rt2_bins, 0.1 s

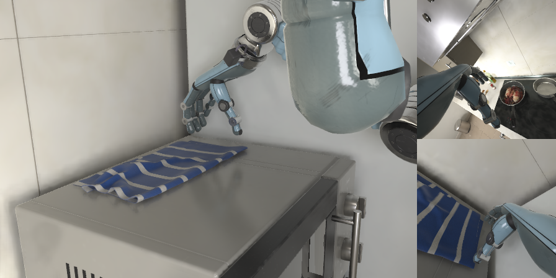R 296 -763 1318, -15 6 -99, 53 -84 -13, 104, tips 16 29 127, 25 150 127, 7 148 127, -11 149 122, -28 153 106. L 514 -19 1519, 0 0 -100, -100 0 0, 108, tips 16 -23 126, 25 -155 127, 7 -155 127, -11 -156 122, -28 -156 103. Camera 485 45 1523, -21 -94 -27, -98 22 -2

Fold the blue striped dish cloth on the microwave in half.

0 129 127 129 128 127 130 26 128 128 128 128 127 128 128 127 128 128 127 128 128 127 128 128 128 128 128 128 128 0 128 128 128 128 128 128 128 128 128 128 128 128 128 128 128
